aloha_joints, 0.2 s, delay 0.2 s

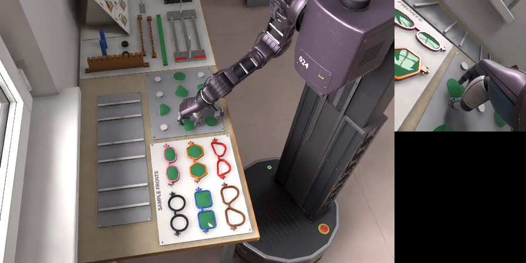R joints -23 20 -4 118 -11 -66 49, 331 -260 20, 1 -1 -100, 86 -51 2, 20, tips 13 16 104, 12 61 105, 6 37 59, -8 34 53, -18 33 48. Torso joints 784. Base. Camera 761 428 1119, -32 -48 -82, -83 55 1
[-0.406, 0.350, -0.063, 2.067, -0.190, -1.150, 0.852, 0.25, 0.013, 0.016, 0.104, 0.012, 0.061, 0.105, 0.006, 0.037, 0.059, -0.008, 0.034, 0.053, -0.018, 0.033, 0.048, 0.784, 0.000, 0.000, 0.000]

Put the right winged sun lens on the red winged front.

[-0.411, 0.318, -0.087, 2.139, -0.228, -1.220, 0.842, 0.07, 0.013, 0.020, 0.104, 0.012, 0.058, 0.105, 0.006, 0.037, 0.060, -0.008, 0.034, 0.053, -0.018, 0.033, 0.048, 0.784, 0.000, 0.000, 0.000]
